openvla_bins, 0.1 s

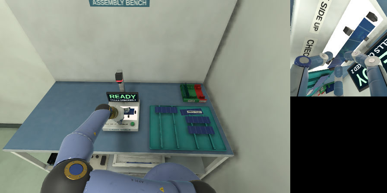R -140 108 815, 16 16 97, 1 -99 16, 28, tips 0 -22 147, 19 11 146, -19 11 146. Base. Head 0 46. Camera 737, 0 -70 -72

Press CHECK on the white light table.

141 131 120 129 118 129 50 128 128 128 128 128 128 128 128 128 128 128 128 128 128
